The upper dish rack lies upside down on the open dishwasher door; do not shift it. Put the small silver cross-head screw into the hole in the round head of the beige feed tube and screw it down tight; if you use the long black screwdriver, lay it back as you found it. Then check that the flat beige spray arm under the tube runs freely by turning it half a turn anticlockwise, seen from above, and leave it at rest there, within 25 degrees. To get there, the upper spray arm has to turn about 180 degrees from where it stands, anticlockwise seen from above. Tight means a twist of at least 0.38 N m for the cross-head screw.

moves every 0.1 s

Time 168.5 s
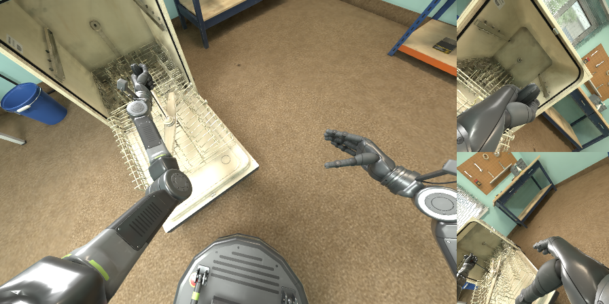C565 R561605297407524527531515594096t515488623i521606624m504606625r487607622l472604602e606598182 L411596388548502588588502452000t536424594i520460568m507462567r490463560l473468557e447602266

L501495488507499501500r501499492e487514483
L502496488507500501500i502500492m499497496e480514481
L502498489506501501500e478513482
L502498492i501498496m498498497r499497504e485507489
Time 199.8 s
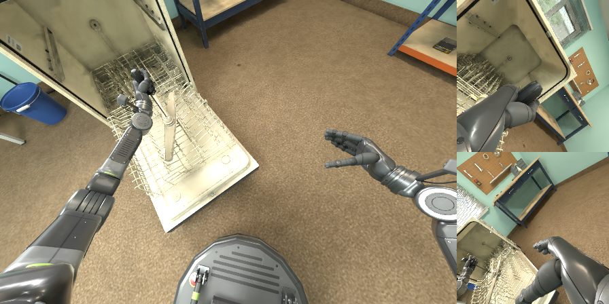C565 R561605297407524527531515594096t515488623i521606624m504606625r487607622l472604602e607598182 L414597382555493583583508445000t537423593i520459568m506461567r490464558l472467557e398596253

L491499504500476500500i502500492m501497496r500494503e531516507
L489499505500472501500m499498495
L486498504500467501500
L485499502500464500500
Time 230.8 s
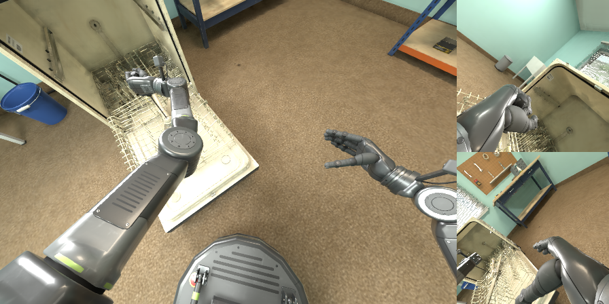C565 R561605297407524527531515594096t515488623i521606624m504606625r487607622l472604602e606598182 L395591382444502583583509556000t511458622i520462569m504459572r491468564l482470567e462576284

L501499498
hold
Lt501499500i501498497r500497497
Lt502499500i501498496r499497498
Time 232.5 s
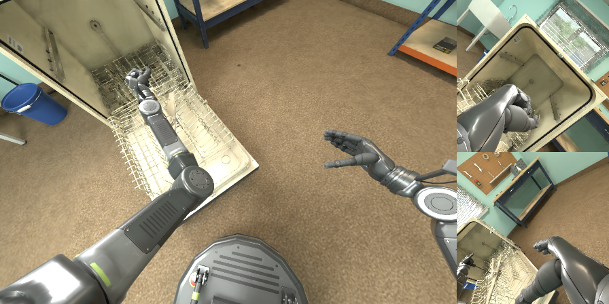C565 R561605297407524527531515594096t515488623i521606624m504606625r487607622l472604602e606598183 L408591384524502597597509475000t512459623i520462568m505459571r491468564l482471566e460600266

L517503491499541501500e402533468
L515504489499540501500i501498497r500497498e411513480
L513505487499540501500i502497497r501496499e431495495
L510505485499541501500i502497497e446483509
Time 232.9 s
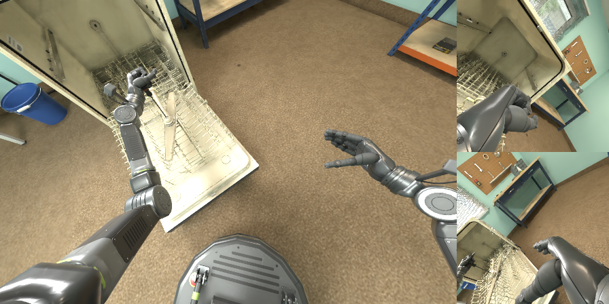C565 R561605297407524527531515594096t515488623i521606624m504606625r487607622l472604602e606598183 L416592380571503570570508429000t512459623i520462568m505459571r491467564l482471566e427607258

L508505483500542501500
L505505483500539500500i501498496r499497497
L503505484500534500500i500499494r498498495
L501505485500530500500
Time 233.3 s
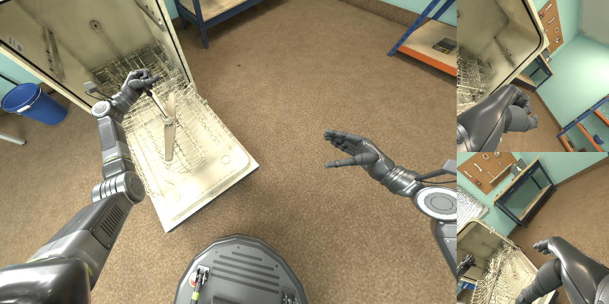C565 R561605297407524527531515594096t515488623i521606624m504606625r487607622l472604602e606598183 L420592373596504526526508404000t513458622i521461568m505460571r492466566l482471566e412595267

L500504488500521499500
L499504492500511499500i499498496
L500504495i498498496r499499493
Li497498495
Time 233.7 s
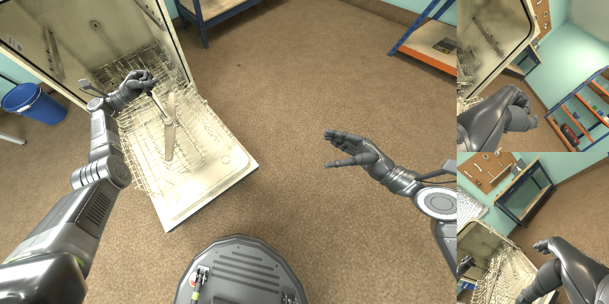C565 R561605297407524527531515594096t515488623i521606624m504606625r487607622l472604602e606598183 L420592369600503508508509401000t513458622i520460568m505460571r491466565l482471566e408586273

hold
Lt503499500i498503502m500502505r500502505l501499506
Li500503502m500501505r500500507l500498508
Li502503503m500501506r500499509l500497509
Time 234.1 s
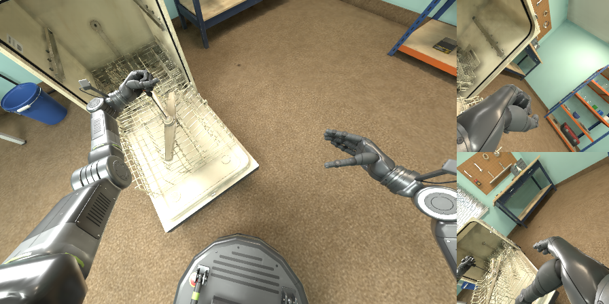C565 R561605297407524527531515594096t515488623i521606624m504606625r487607622l472604602e606598183 L420592369600503508508508401000t514458623i519462570m505462574r491468570l482470571e409586273

Li503503503r500500506l501499505
L500500498t501498499i503503503m500500499r500502502l502501502
Li502503503m500500498l502502499
Li499503503m500502499r500502498l501500498
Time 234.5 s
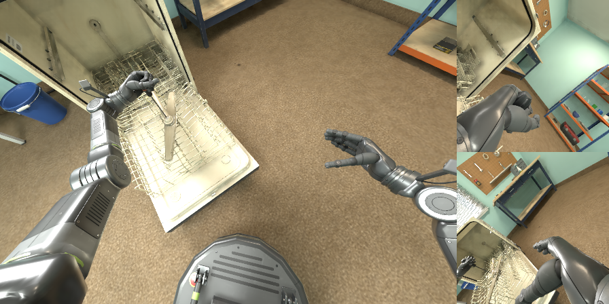C565 R561605297407524527531515594096t515488623i521606624m504606625r487607622l472604602e607598182 L420593368600503507507508401000t517459623i522463572m505461575r491468574l482470576e408586273

Lm500503500r500501499l500499499
Li498503502l500498499
Li499503503m500502501
hold
Lt499498500
hold
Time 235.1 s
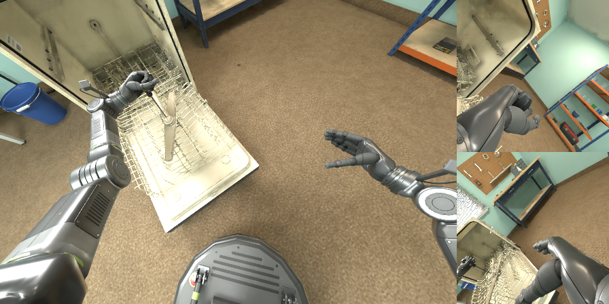C565 R561605297407524527531515594096t515488623i521606624m504606625r487607622l472604602e607598182 L420593368600503507507508401000t517461623i520465574m505465576r491469574l480469574e408586273

hold
L500499503500492501500t499497500
L499498507500482501500t499497500
L499498509500475500500t499497500
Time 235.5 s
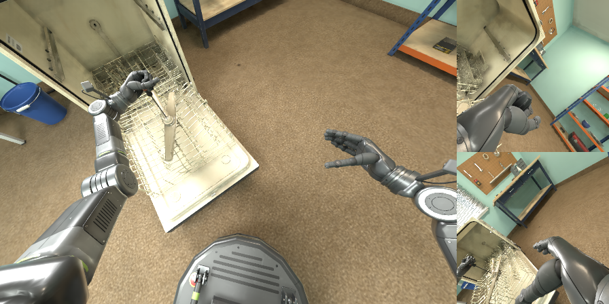C565 R561605297407524527531515594096t515488623i521606624m504606625r487607622l472604602e607598182 L420593371597505523522508403000t516463624i520465574m505465576r491469574l480469574e411592268

L497497511500471499500t499497500
L494498514500463499500
L491497514500457500500
L490496510501459500500t499496499e534522481
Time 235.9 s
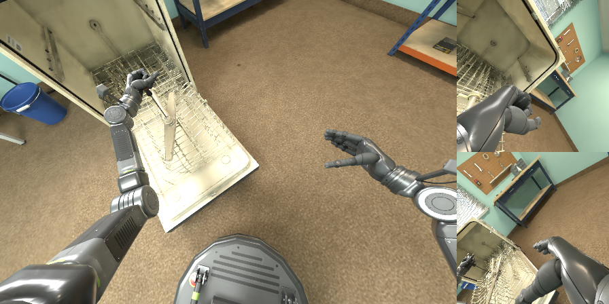C565 R561605297407524527531515594096t515488623i521606624m504606625r487607622l472604602e607598182 L416592379573505568568508427000t516464625i520465574m505465576r491469574l480469574e422606257

L490494508502465500500
L489495507502468500500
L486495507501465499500
L484497506500460499500l501498500
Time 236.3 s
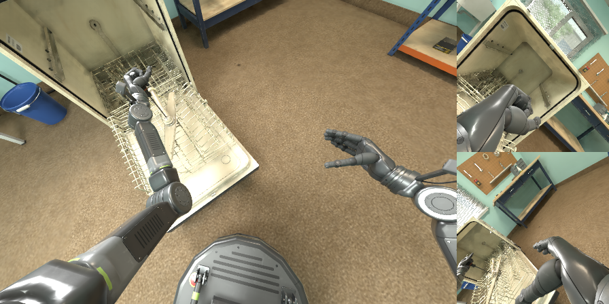C565 R561605297407524527531515594096t515488623i521606624m504606625r487607622l472604602e606598182 L408590382533502595594509467000t516464625i520465575m505465576r491469574l480469574e446607259

L485498505500458500500
L488500503499458500500l501499500e562438540
L488500501499458499500e530446536
L489501499498461499500e503461530
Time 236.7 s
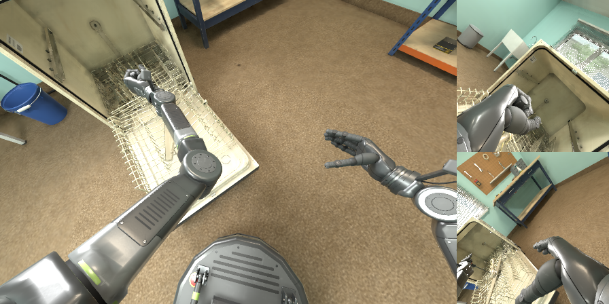C565 R561605297407524527531515594096t515488623i521606624m504606625r487607622l472604602e606598182 L399590383475502597597509525000t516464625i520465575m505465576r491469574l480468574e471587274

L489501497498465499500e480475527
L490500496499470499500e467480525
L493500497500481499500l501500500e473487518
Ll502500500e486493509
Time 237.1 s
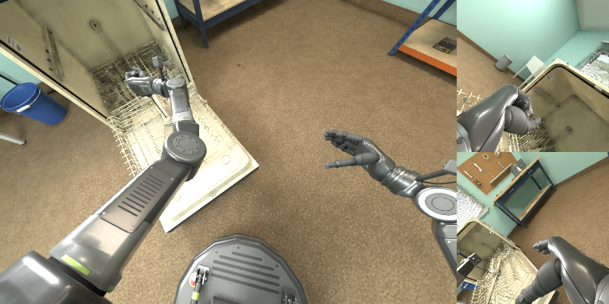C565 R561605296407524527531515594096t515488623i521606624m504606625r487607622l472604602e606598182 L395591381444502583583509556000t516464625i520465575m505465576r491469574l480468574e463579282

L500499500l502501500
hold
Li500501500m501500498r499499498l502500498
Li500499495m500500493r500500492l502502491
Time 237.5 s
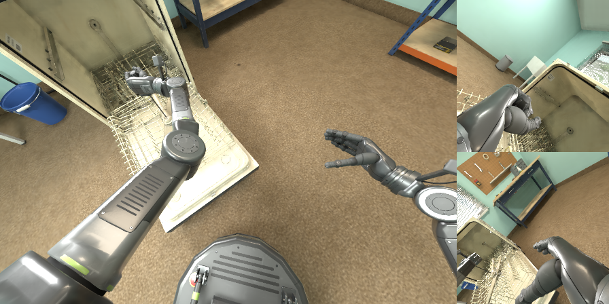C565 R561604296407524527531515594096t515488623i521606624m504606625r487607622l472604602e606598182 L395591381444503583583508556000t516464625i520465574m505465575r491469572l481469573e462578283

Lm500500493
Li500499495m500499493r500500493
Lt500495499i500498496m500499493r499498495
Lt503494498i501499495m501500492
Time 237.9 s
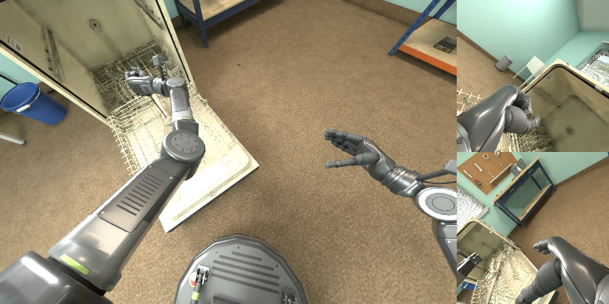C565 R561605296407524527531515594096t515488623i521606624m504606625r487607622l472604602e606598182 L395590381444502583583509556000t515461624i520463570m505465570r491469565l482470567e462578283

L500500499499500499500t505495498i501499494m501500491r499497497
Lt507497499i501499494m501500491r499497497
Lt503499500i500499494m500499493
hold
hold
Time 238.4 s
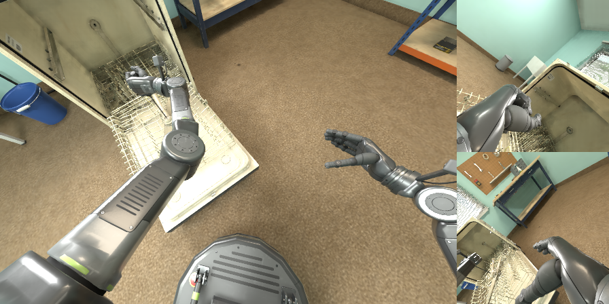C565 R561605296407524527531515594096t515488623i521606624m504606625r487607622l472604602e606598182 L395591381444503583583508556000t520460623i520463569m506467566r491468564l482470567e462578283

L499503499
L499507499499502500500e493506498
L503508501499512500500i499497497m499494503r499497496e504521485
L507507502499522499500e512533473
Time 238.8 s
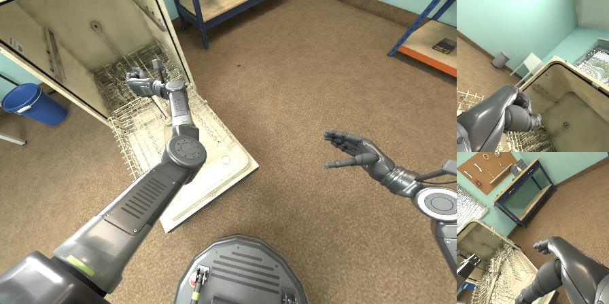C565 R561605297407523527531515594096t515488623i521606624m504606625r487607622l472604602e606598183 L396592383453503588588509547000t520460623i520462569m506465568r491468564l482470567e462581282

L512506504499530499500m498494503r499498496e514537469
L515505503500535500500i499499495m498494502r499498495e510532471
L517504501501539500500i499500493m499495499r499499494
L517502497501541501500i499500492m500498496
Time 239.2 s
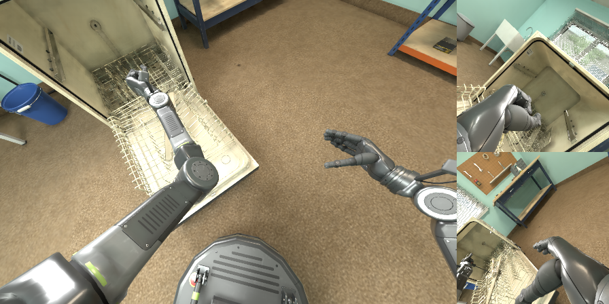C565 R561605297407524527531515594096t515488623i521606624m504606625r487607622l472604602e606598183 L404592385499504600600508501000t520458623i519461568m504461571r491467564l481471566e467592271

L517502494501543501500e464536475
L516501492501543501500e428547468
L516503491500544501500i502497497r500497498e401542465
L517504488500544501500i503497498
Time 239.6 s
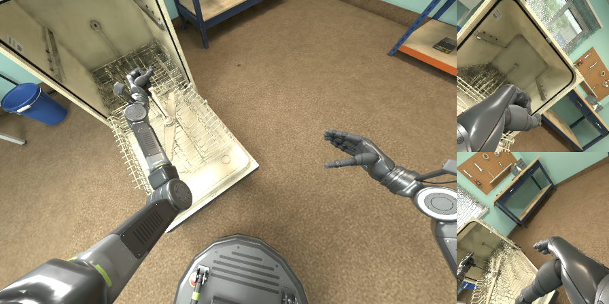C565 R561605297407524527531515594096t515488623i521606624m504606625r487607622l472604602e606598183 L413592382555503584583508445000t520459623i520461568m505462570r491467564l481471566e446606261

L516505485499545501500r500496498
L513505483500545501500i502498496
L508504482501544500500i501499495r499497496
L504504483501538500500i499499494r498498495
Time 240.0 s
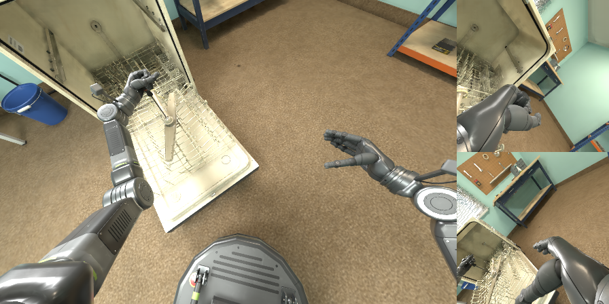C565 R561605297407524527531515594096t515488623i521606624m504606625r487607622l472604602e606599183 L419593375592504539539508408000t520458623i522461568m505461570r491466565l482471566e418602262

L502504484501531500500
L501505486501528500500
L500505489501520500500
L499505493500511500500
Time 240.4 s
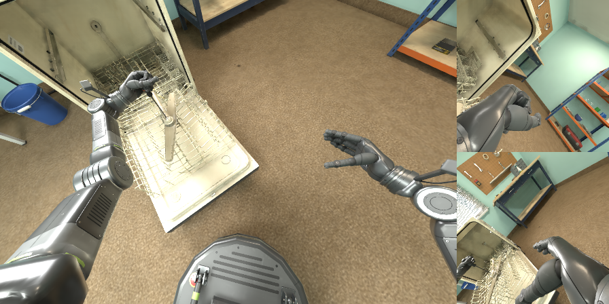C565 R561605297407524527531515594096t515488623i521606624m504606625r487607622l472604602e606599183 L420593370599503510509509401000t520458623i521461567m505461570r491467565l482471566e409587273

L500505495
L500505497500502500500
L500505497
Lt503500500i500502503m500501505r500501506l501499506
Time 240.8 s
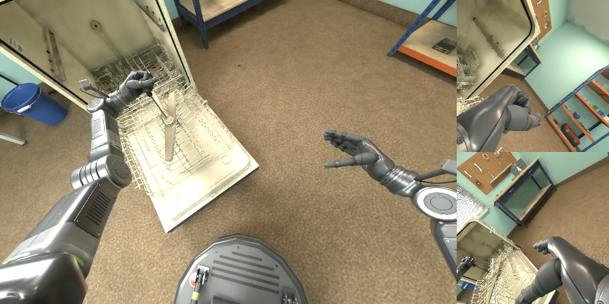C565 R561605297407524527531515594096t515488623i521606624m504606625r487607622l472604602e606599183 L420592369600504509508509401000t520458623i521461567m505461570r491467565l482471566e409586274

Li500502504m500500507r500500508l500498508
Li500502504m500500507r500498509l500497509
Li500502503m500501505r500500506l501499506
Li499503502m500502500r500503502l502501502
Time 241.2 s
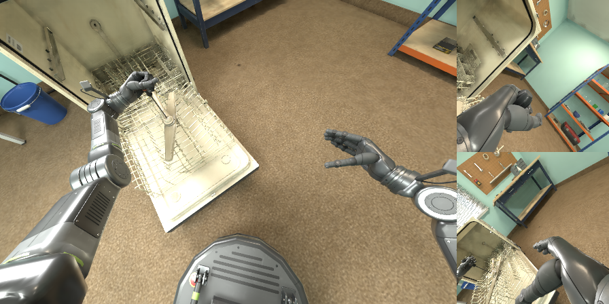C565 R561605297407524527531515594096t515488623i521606624m504606625r487607622l472604602e607598182 L420594369600504508507508401000t523460623i521462572m505462579r491466576l481469577e409585273

R500499499 L500498498i499504501m500502498r500503499l502502499
Lt501498499i499503502m501502497l501500497
Lm501502499r500501498l500499498
Li499503503l500498499
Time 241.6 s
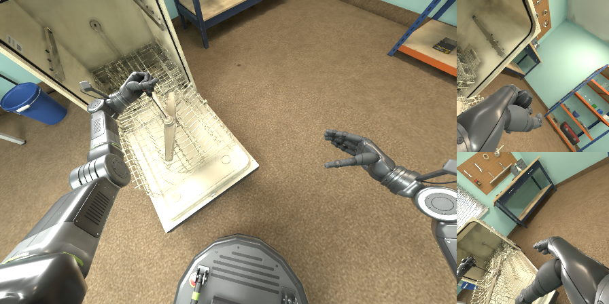C565 R561605297407524527531515594096t515488623i521606624m504606625r487607622l472604602e607598182 L420594369600504507507508401000t523461623i520464572m505464576r491469573l481470575e409585273

Lm500501500
Lm500501500l500499500
L501499499t501496499i499503503
hold
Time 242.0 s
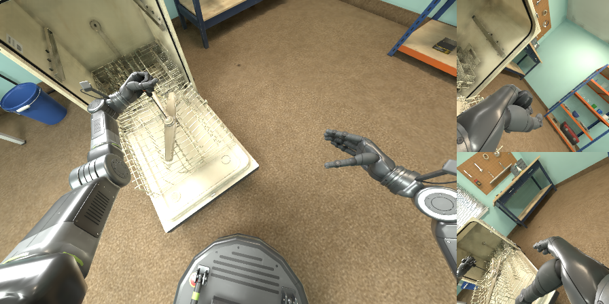C565 R561605297407524527531515594096t515488623i521606624m504606625r487607622l472604602e607598182 L420594369600503507507509401000t523461623i520464574m506466576r491469573l480469574e409585273

hold
hold
L500498503500490500500
L499496507500480500500
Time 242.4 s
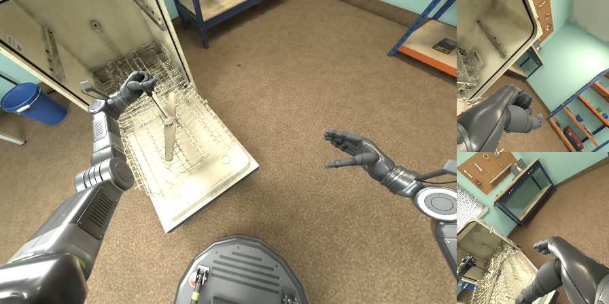C565 R561605297407524527531515594096t515488623i521606624m504606625r487607622l472604602e607598182 L420594370599504516515508402000t524461623i520464574m506466576r491469573l480469574e410588272

L498496508500475500500
L497494510500472500500t500497500
L494497513500465500500
L491498515500458499500
